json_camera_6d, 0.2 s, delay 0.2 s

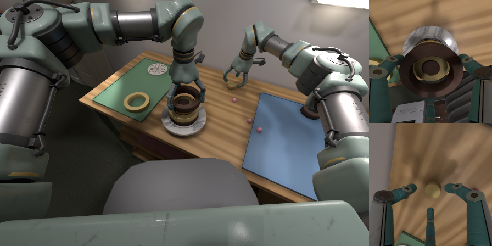R 267 -231 721, 1 40 92, -53 78 -33, 65, tips 0 -41 146, 35 21 146, -35 20 146. L -3 -98 509, 0 58 81, 98 17 -12, 119, tips 0 69 147, 57 -33 147, -58 -33 147. Base. Camera 509, 0 -58 -81
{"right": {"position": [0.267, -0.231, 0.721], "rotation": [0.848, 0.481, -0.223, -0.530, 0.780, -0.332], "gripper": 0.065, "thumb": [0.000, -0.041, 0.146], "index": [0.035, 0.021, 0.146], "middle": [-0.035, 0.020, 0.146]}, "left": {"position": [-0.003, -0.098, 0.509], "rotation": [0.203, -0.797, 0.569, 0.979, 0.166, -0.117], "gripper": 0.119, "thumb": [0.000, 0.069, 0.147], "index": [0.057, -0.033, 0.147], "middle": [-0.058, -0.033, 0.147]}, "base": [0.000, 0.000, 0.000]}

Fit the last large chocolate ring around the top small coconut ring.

{"right": {"position": [0.265, -0.224, 0.732], "rotation": [0.848, 0.481, -0.222, -0.529, 0.781, -0.332], "gripper": 0.066, "thumb": [0.000, -0.041, 0.146], "index": [0.036, 0.021, 0.146], "middle": [-0.035, 0.020, 0.146]}, "left": {"position": [-0.003, -0.091, 0.517], "rotation": [0.203, -0.797, 0.569, 0.979, 0.166, -0.117], "gripper": 0.103, "thumb": [-0.002, 0.063, 0.148], "index": [0.040, -0.026, 0.148], "middle": [-0.043, -0.028, 0.148]}, "base": [0.000, 0.000, 0.000]}
